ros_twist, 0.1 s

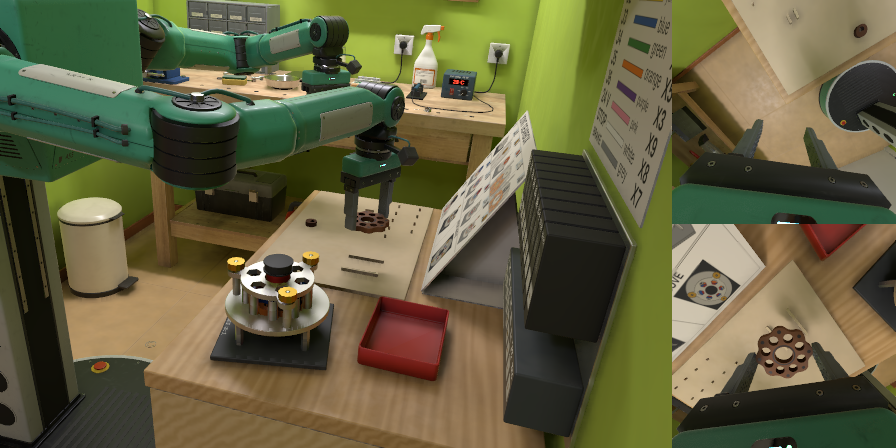R 647 50 107, 0 0 -100, -54 -84 0, 80. L 470 429 184, 0 0 -100, -70 -71 0, 60. Camera 766 -878 503, -17 90 -41, 98 21 6

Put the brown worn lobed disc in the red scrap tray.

right_twist: {linear: {x: 0.077, y: -0.169, z: -0.002}, angular: {x: 0.01, y: 0.01, z: 0.11}}
right_gripper: {position: 0.076}
left_twist: {linear: {x: 0.000, y: 0.000, z: 0.000}, angular: {x: 0.00, y: 0.00, z: 0.00}}
left_gripper: {position: 0.060}
